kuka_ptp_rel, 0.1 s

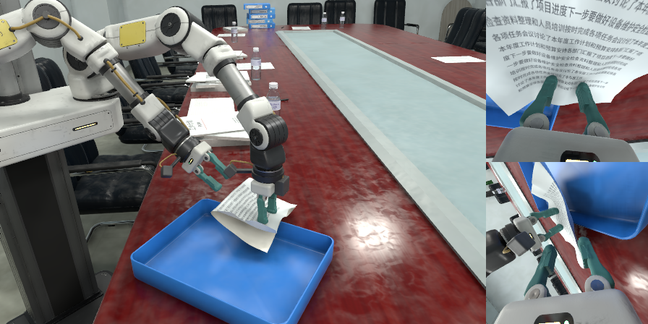R joints -77 64 -24 86 -100 20 59, 442 258 115, 77 25 -59, -56 -18 -81, 34. L joints 28 70 26 67 -33 50 -162, 562 287 62, 0 0 -100, -23 97 0, 30. Torso joints 680. Camera 1015 -258 535, -62 65 -44, 72 69 -2

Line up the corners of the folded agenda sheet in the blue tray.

R: PTP_REL {A1 0.55, A2 -2.10, A3 1.00, A4 0.80, A5 5.54, A6 -0.48, A7 -6.30}
L: PTP_REL {A1 -0.02, A2 0.04, A3 0.00, A4 -0.07, A5 0.00, A6 0.03, A7 -0.01}
L: GRIP(30.0)
